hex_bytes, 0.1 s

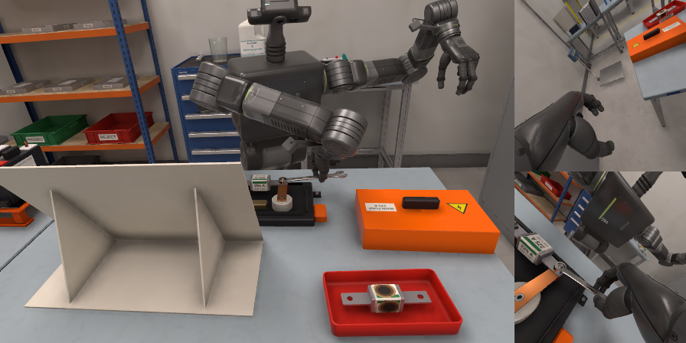R 129 407 728, 2 98 21, -6 -20 98, 8, tips 16 42 122, 25 65 126, 8 66 127, -10 43 56, -22 42 50. L 548 274 975, 0 100 0, -29 0 96, 58, tips 15 -10 124, 24 -83 125, 7 -83 125, -10 -41 66, -21 -39 59. Base. Camera 467, -4 46 89, 100 8 0

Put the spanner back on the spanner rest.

7F48237F78438067EFFFF800800800800800800800800800800800800800800800800800800800800800630800800800800800800800800800800800800800800800800800800
